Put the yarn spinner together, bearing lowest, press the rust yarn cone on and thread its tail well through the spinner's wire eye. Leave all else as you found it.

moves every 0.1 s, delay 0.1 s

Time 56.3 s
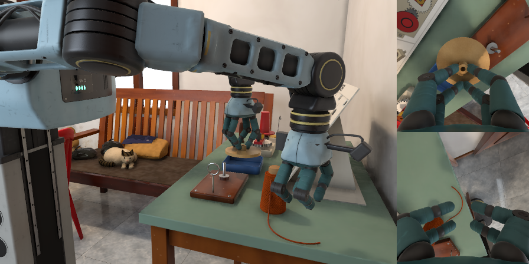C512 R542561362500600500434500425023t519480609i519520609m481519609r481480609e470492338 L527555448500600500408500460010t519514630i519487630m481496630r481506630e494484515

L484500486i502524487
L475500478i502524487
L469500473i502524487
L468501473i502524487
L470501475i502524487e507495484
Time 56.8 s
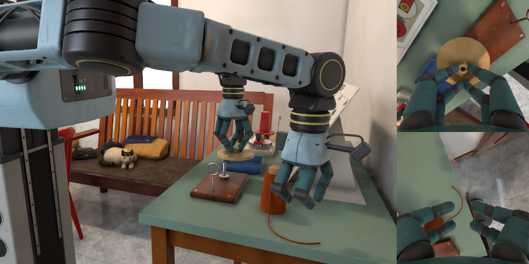C512 R542561362500600500434500425023t519480609i519520609m481519609r481480609e470492338 L520556441501600501408501460010t519514630i519487630m481496630r481506630e495483513

L477502481i502524487
L486503488i502524487
L493504495i502524487
L497505498i502524487
L499507500i502524487
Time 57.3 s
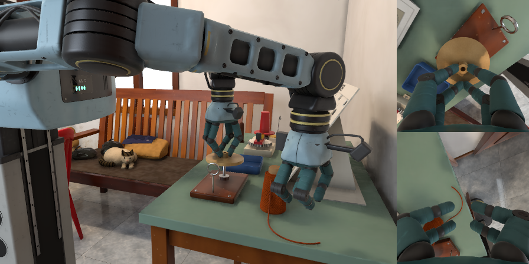C512 R542561362500600500434500425023t519480609i519520609m481519609r481480609e470492338 L513557435500600500408501460010t519514630i519487630m481496630r481506630e498482508

L499508500499500500500i502524487
L499508500i502524487
Li502524487
Li502524487
Li502524487
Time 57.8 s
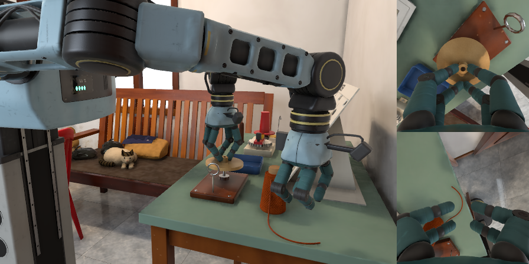C512 R542561362500600500434500425023t519480609i519520609m481519609r481480609e470492338 L513560435500600500408500460010t519514630i519487630m481496630r481506630e498484508

Li502524487
Li502524487
L499501500i502524487
L499509500i502524487
L499517500i502524487
L499521500i502524487
L499520500t500489495i502519491m500518490r500482490
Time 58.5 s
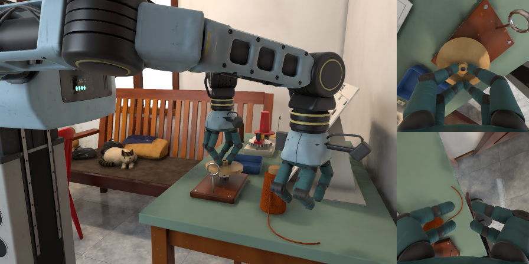C512 R542560362500600500434500425023t519480609i519520609m481519609r481480609e470492338 L513563435500600500408500460010t519514630i519487630m481496630r481506630e498485507

L499513500t500496498i501507497m500506497r500494497
Lt500501500i500499500m500499500r500501500
L499502500500500500500t500503500i500497500m500497500r500503500
Lt500505500i500495500m500495500r500505500
Lt500515500i500485500m500481500r500518500
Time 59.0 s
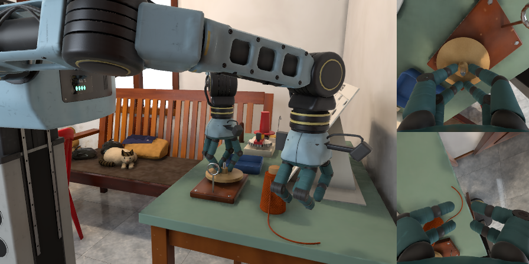C512 R542560362500600500434500425023t519480609i519520609m481519609r481480609e470492338 L513568435500600500408500460015t519516630i519485631m481494631r481508631e499487506

Lt500511500r500519500
Lt500505500i500487500m500486500r500518499
Li500492500m500493500r500513499
Lt500499501i500498500r500505500
Lt500499500i500503500m500501500r500497500
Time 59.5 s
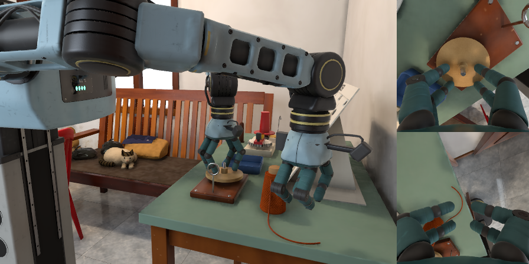C512 R542561362500600500434500425023t519480609i519520609m481519609r481480609e470492338 L513568435500600500408500460042t519527630i519469631m481475631r481530630e499487506

Lt500494498i500513498m500510497r500486498
Lt500488497i500521495m500519494r500478495
Lt500501501i500501501m500496501r500501501
Li500494502
Lt500507502
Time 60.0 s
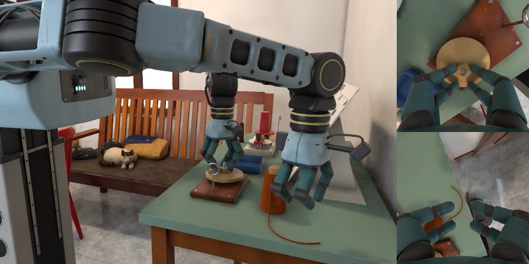C512 R542561362500600500434500425023t519480609i519520609m481519609r481480609e470492338 L513568435500600500408500460020t519520629i519483629m481486628r481516628e499487506

Li500495501r500505501
L500491504500499500500t500502500i500497500
L502477513500497500500t500502500i500497500
L506467528500493500500i500498500m500499500
L510467544500488500500
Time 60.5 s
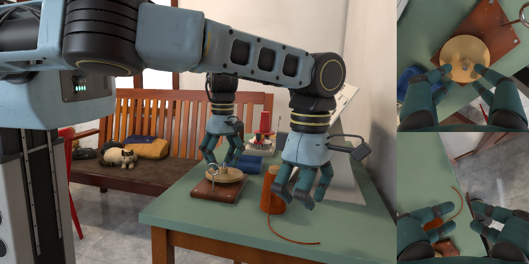C512 R542561362500600500434500425023t519480609i519520609m481519609r481480609e470492338 L513565436500600500409500459037t519527631i519473631m481474631r481526631e498486508

L512473557500484500500m500499500r500501500e471494545
L515480565501482500500
L515486568501482500500m500499500r500501500
L516489569501482500500r500501500
L515492570501481500500t500501500m500499500r500501500
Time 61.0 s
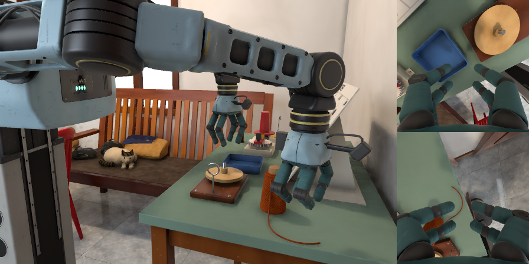C512 R542560362500600500434500425023t519480609i519520609m481519609r481480609e470492338 L519554461500600499420500440039t519527631i519472631m481473631r481527631e486485526

L515494570501481501500
L515495570501481501500t500501500i500499500m500499500r500501500
L516495570501481500500
L516495570502481500500t500501500m500499500r500501500
L516495571502481500500i500499500
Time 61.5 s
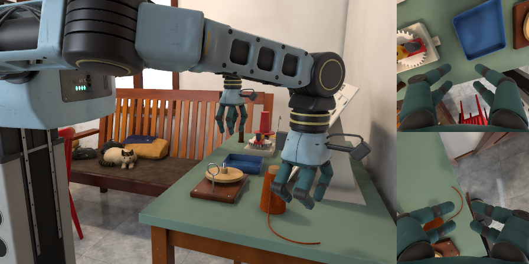C512 R542560362500600500434500425023t519480609i519520609m481519609r481480609e470492338 L526552489500600499438499421040t519528631i519472631m481472631r481528631e471490540

L516495571501481500500i500499500m500499500r500501500
L516495571501481500500
L516495570501481500500
L515495570502481500500
L515495570502481500500
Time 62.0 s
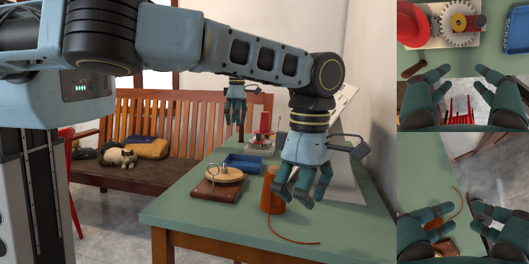C512 R542560362500600500434500425023t519480609i519520609m481519609r481480609e470492338 L533550517500600499461499408042t519529631i519471631m481471631r481529631e462494545

L516495570501481500500
R499499500 L515495566501482500500
R500499502 L512495557501484499500
R500499503 L508497542502488499500
L505498525
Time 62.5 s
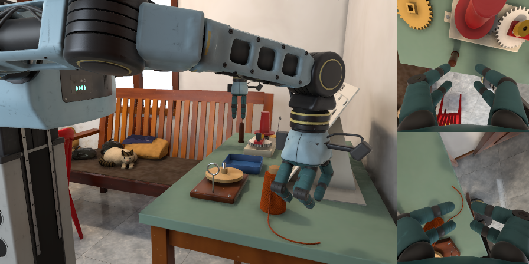C512 R542560362500600500434500425023t519480609i519520609m481519609r481480609e470492338 L539549543500600498484498401042t519529631i519471631m481471631r481529631e462494544

L502498512
hold
hold
hold
hold
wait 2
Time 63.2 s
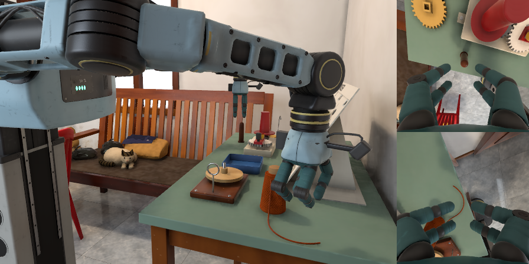C512 R542560363500600500434500425023t519480609i519520609m481519609r481480609e470492339 L541548548500600500488500401042t519529631i519471631m481471631r481529631e463493544

hold
hold
hold
R498500499
hold
L498499498
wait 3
L496511498t500495500i500505500m500505500r500495500
L493523497
L492533497i500505500m500505500r500495500
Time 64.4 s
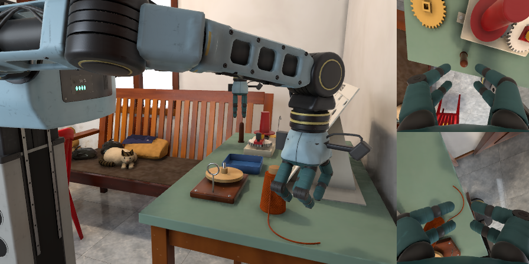C512 R542561363500600500434500425023t519480609i519520609m481519609r481480609e470492338 L540549547500600500488500401040t519528631i519472631m481472631r481528631e463493544

L494537498t500496499i500506499m500507499r500494499
L496538499t500499500i500501500m500501500r500499500
L497537499
L498529499
L498521499m500499500
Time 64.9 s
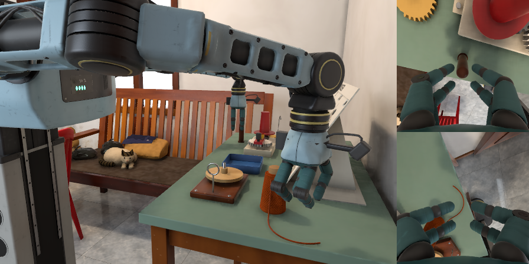C512 R542560363500600500434500425023t519480609i519520609m481519609r481480609e470492338 L539562547500600500488500401029t519523631i519477631m481478631r481523631e463495544

hold
hold
L499501500
Lt500495500i500504500m500505500r500496500
hold
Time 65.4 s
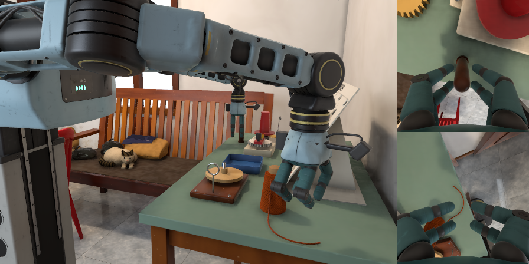C512 R542560363500600500434500425023t519480609i519520609m481519609r481480609e470492338 L538569547500600500488500401030t519524631i519477631m481476631r481523631e463496544

Lt500495500i500504500m500505500r500496500
Lt500495500i500504500m500505500r500496500
Lt500495500i500504500m500505500r500496500
Lt500495500i500504500m500505500r500496500
Lt500501500i500499500m500505500r500496500
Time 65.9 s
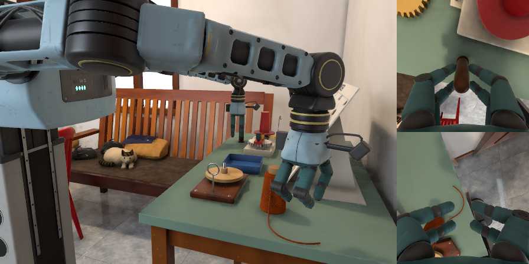C512 R542561363500600500434500425023t519480609i519520609m481519609r481480609e470492338 L539570547500600500488500401018t519516631i519482631m481484631r481518631e464496544

Lm500505500r500496500
Lm500505500r500496500
Lm500505500r500496500
Lm500505500r500496500
Lm500505500r500496500
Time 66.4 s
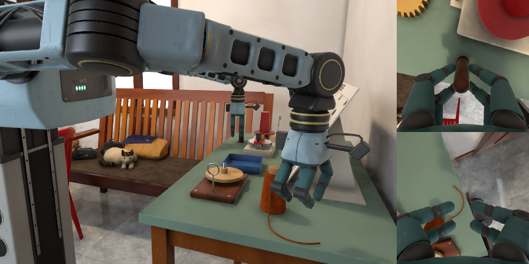C512 R542561363500600500434500425023t519480609i519520609m481519609r481480609e470492338 L539570547500600500488500401020t519517631i519481631m481491631r481512631e464496544

Lr500496500
Lr500496500
Lr500495500
Lt500494498i500509498m500509496r500492497
Lt500496500i500503500m500502500r500496500
Lt500499500i500501500m500503499r500497499
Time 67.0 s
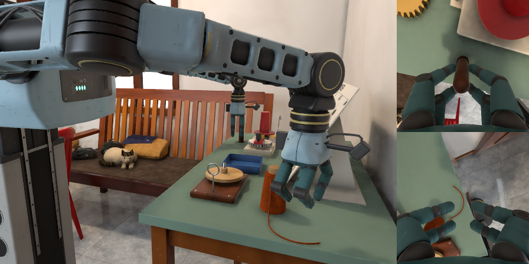C512 R542561363500600500434500425023t519480609i519520609m481519609r481480609e470492338 L539570547500600500488500401018t519516631i519482631m481494632r481507632e464496544

Lt500493498i500511496m500513494r500487494
Lt500487494i500521491m500522487r500478488
Lt500484492i500526488m500526483r500474484
hold
Lm500526484r500474484
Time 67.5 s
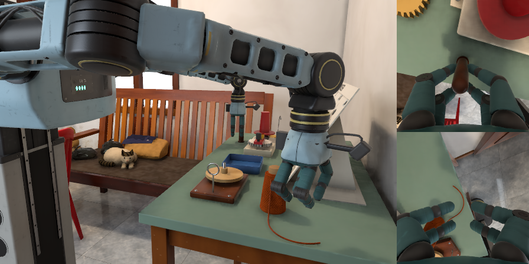C512 R542561363500600500434500425023t519480609i519520609m481519609r481480609e470492338 L539570547500600500488500401014t519514630i519483631m481496631r481506631e464496544

L498496498t500485494i500526488
L497489495
L495482485500502500500
L492480468500506500500
L488482452500510500500
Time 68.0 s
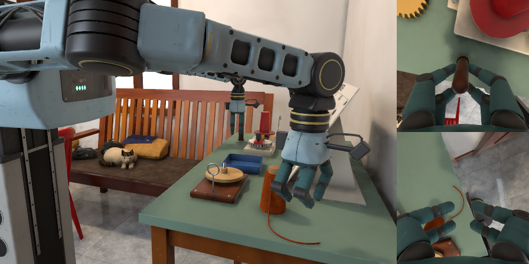C512 R542561363500600500434500425023t519480609i519520609m481519609r481480609e470492338 L538566544500600500487500401014t519514630i519483631m481496631r481506631e462496544

L485486440500512500500
L483488434500514500500
L482490431499514501500
L481490431499515501500
L481491430499515501500
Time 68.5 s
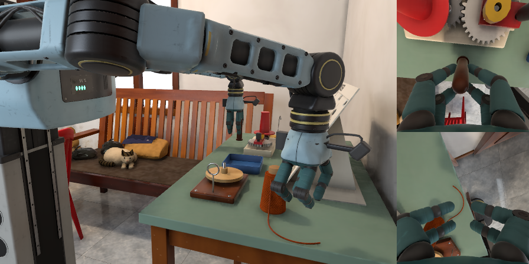C512 R542561363500600500434500425023t519480609i519520609m481519609r481480609e470493339 L533561523501600501472501404014t519514630i519483631m481496631r481506631e460496545

L481491430499515501500
Re501501503 L481491430499515501500e523493490
L482491430499514500500e526492486
L482491430499514500500e530490483
L482491430499514500500e533491480
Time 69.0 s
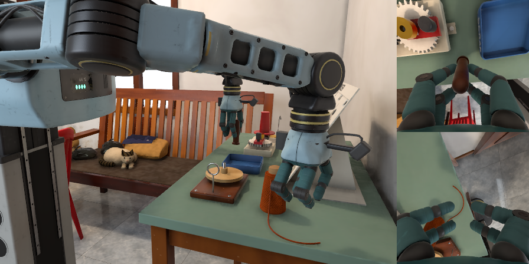C512 R542561363500600500434500425023t519480609i519520609m481519609r481480609e470492339 L526558493500600500451501413014t519514630i519483631m481496631r481506631e466494542

L481490431499515500500e536488475
L481491431500515501500e538489472
L481491431500515501500e540488466
L482491430499515501500e541490460
L482491430499515500500e539488456
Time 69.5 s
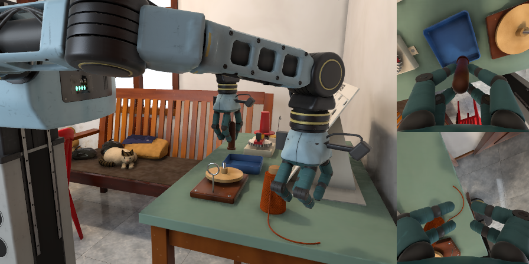C512 R542561363500600500434500425023t519480609i519520609m481519609r481480609e470493338 L519554465500600501435501424014t519514630i519483631m481496631r481506631e480490533

L485491434499514500500
R499499499 L493493444499512500500
L501495457499510500500
L503497474
L502498487
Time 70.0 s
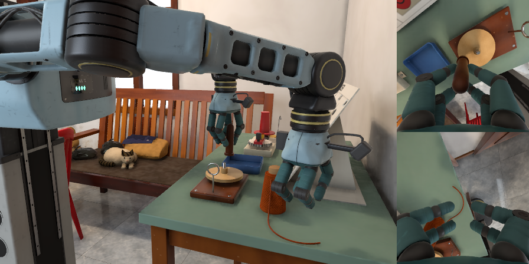C512 R542560362500600500434500425023t519480609i519520609m481519609r481480609e470493338 L516551442500600501423500437014t519514630i519483631m481496631r481506631e494486516

R498500501 L500499495
hold
R498500500
hold
hold
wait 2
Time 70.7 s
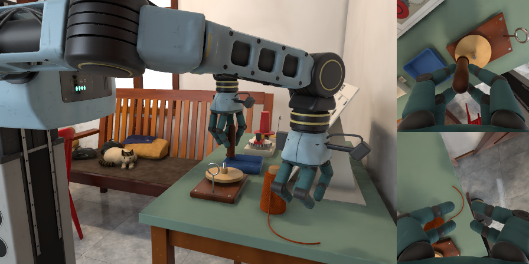C512 R542561362500600500434500425023t519480609i519520609m481519609r481480609e470493338 L516551440500600500422500438014t519514630i519483631m481496631r481506631e496485513

hold
hold
hold
L499500501
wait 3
L490501490
L482502481
L482504481
L489505488
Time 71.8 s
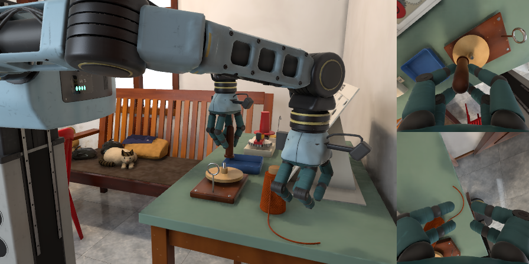C512 R542561363500600500434500425023t519480609i519520609m481519609r481480609e470493338 L515552439500600500422500438014t519514630i519483631m481496631r481506631e496486512

L495505495
L498506499
L498507500
L499508500
L499507500
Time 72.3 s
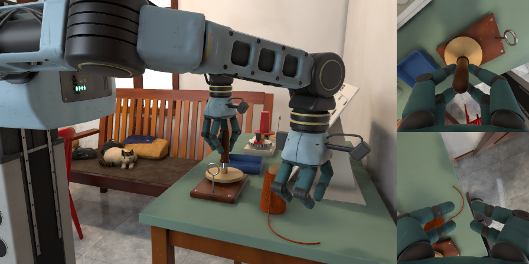C512 R542561363500600500434500425023t519480609i519520609m481519609r481480609e470493338 L512554435500600500422500438014t519514630i519483631m481496631r481506631e498486509

L499504500
hold
hold
hold
L499504500
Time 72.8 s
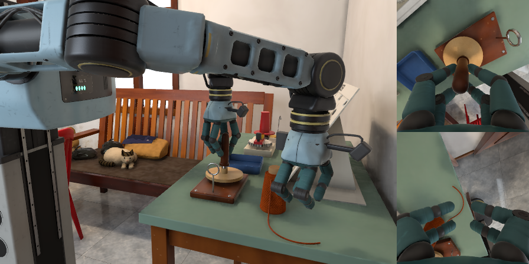C512 R542561362500600500434500425023t519480609i519520609m481519609r481480609e470493338 L512556435500600500422500438014t519514630i519483631m481496631r481506631e498487509

L499507500t500489496i500520491m500520489r500480489
L499507500t500496499i500507498m500507497r500493497
Lt500501500i500499500m500499500r500501500
Lt500503500i500497500m500497500r500503500
L499501500t500504500i500495500m500495500r500505500
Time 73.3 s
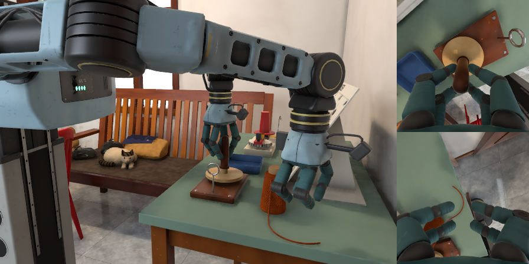C512 R542561362500600500434500425023t519480609i519520609m481519609r481480609e470493338 L512558435500600500422500438016t519515631i519483631m481494632r481507632e498488509

Lt500515500i500485500m500479499r500520499
Lt500513500i500488500
Lt500506500i500495500
Li500501500
Lr500502500
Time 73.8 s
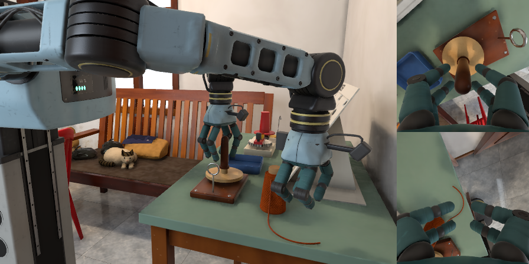C512 R542561363500600500434500425023t519480609i519520609m481519609r481480609e470493338 L512558435500600500422500438043t519529631i519470631m481475631r481526631e498488509

hold
hold
R493510506500505500500t500505500i500495500m500495500r500505500 L501480495
R488522513500511500500 L504463490500501500500t500503500i500498500m500497500r500503500
R484531518500515500500i500495500r500505500 L506460484500509500500
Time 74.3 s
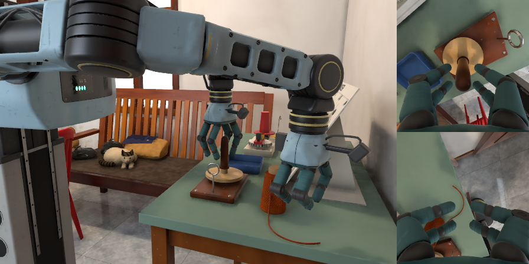C512 R542561363500600500433500426021t519481609i519519609m481519609r481481609e470493338 L512557435500600500422500438039t519528631i519472631m481472631r481528631e498488509

R483535518500516500500t500503499i500496498m500495498r500505498 L507470481500519500500t500506500i500494500m500494500r500506500e505487482
R485538515500514500500t500500501i500500501m500499500r500501500 L509481476500529500500t500505500i500494500m500494500r500506500
R489538511500511500500t500500501i500500501 L512487472500537500500t500505500i500494500m500494500r500506500
R492533507500507500500 L513492468500541500500t500506500i500493500m500493500r500507500
R496524503 L513495466500542500500t500505500
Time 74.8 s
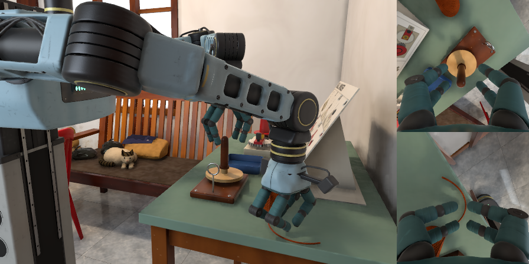C512 R536577370499600500419499441013t519485609i519514609m481514609r481486609e470498338 L516545425500600500406500467054t519535631i519465631m481465631r481535631e500483501

R497514502 L513497466500543500500t500505500i500495500m500495500r500505500
R499506500500499499500 L513498467499542499500
R501502499500494499500 L511499471499538499500
R504501498500488500500 L509500476499532499500
R506501497500484500500 L506500484500521499500
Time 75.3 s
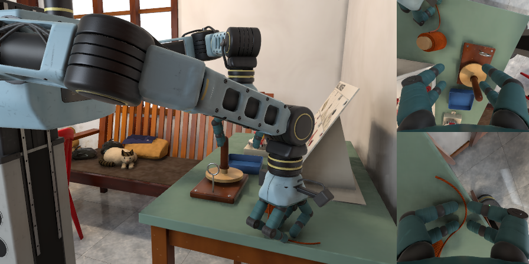C512 R536581370500600500419500442012t519486609i519514609m481514609r481486609e470501339 L521544413499600500402499519065t519541631i519460631m481460631r481540631e503485488

R507501496500482500500 L504500491
R508501496500482500500 L502500496
R507501496500482500500
R505501496500487500500
hold
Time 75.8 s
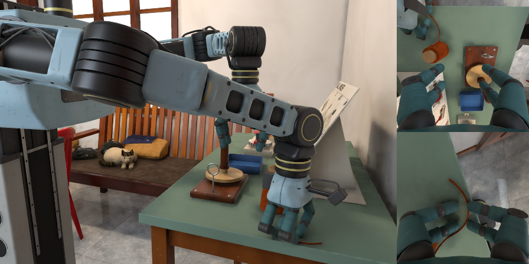C512 R539581369500600500436500423012t519486609i519514609m481514609r481486609e471503342 L523544409500600500407500537065t519541631i519460631m481459631r481541631e504485483

Rr500500501
hold
hold
R501501499m500501501r500499501
R502501499t500504501i500495501m500496501r500504501
Rt500505500i500495500
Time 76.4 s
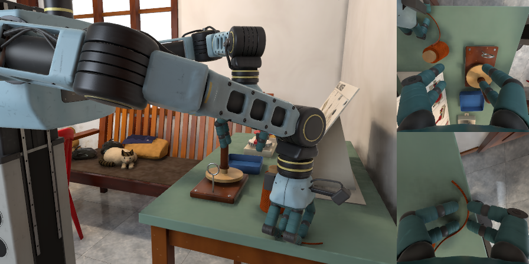C512 R539581368500600500439500420012t519486609i519514609m481514609r481486609e471503342 L523544409500600500407500536065t519541631i519460631m481459631r481541631e504485483

Rt500505500i500495500m500495500r500505500
Rt500505500i500495500m500495500r500505500
Rt500505500i500495500m500495500r500505500
Rt500505500i500495500m500495500r500505500
Rt500502499i500497498m500497498r500503498
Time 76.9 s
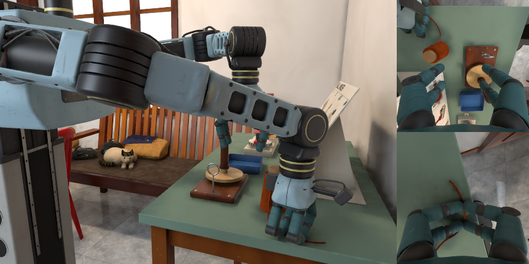C512 R540582368500600500439500420000t519494609i519507609m481507609r481493609e471503343 L523544409500600500407500536065t519541631i519460631m481459631r481541631e504485483

Rt500507494i500488491m500489491r500511491
Rt500512489i500482483m500482483r500518483
Rt500513488i500480481m500481481r500519481
R498499500
R498498500m500482482
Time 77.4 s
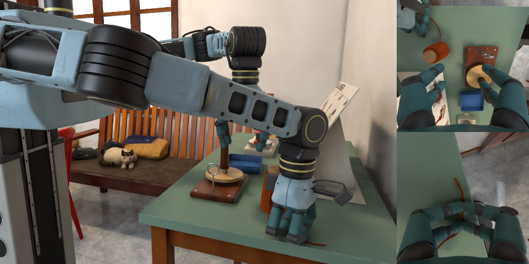C512 R540582368500600500439500420000t519495608i519505608m481505608r481495608e471503343 L523544409500600500407500536065t519541631i519460631m481459631r481541631e504485483

R498492500
R497483499
R495476498501505501500 L504500495i500499500m500499500r500501500
R493475496503513502500 L513500486500499500500
R491476494505523504500 L523501477500498500500t500501500
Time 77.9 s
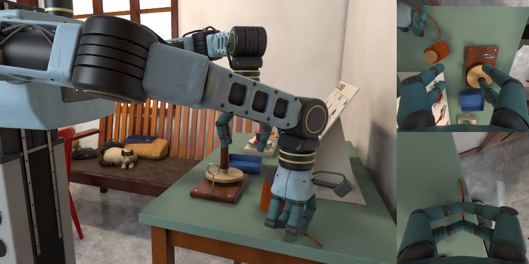C512 R540577368500600500437500422000t519495608i519505608m481505608r481495608e471501341 L524544408500600500407500536065t519541631i519459631m481459631r481541631e504485483

R489476492506531506500e494487487 L530502469500497500500i500499500m500499500r500501500
R486475491508537506500 L531503468499496500500
R484474491509540506500 L527502471
R482474490510542505500 L519501479499497499500
R481474490510542504500 L511500488
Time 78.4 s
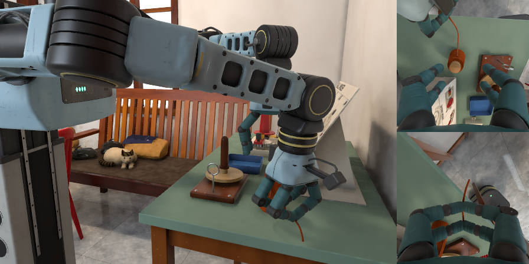C512 R535567365496599511409501458000t519495608i519505608m481505608r481495608e467496333 L535546397499600500405499532067t519542631i519459631m481458631r481542631e502488467

R480475489511542503500
R481475489511542502500
R482476490511539501500
R484479492509534500500
R488485494507525500500
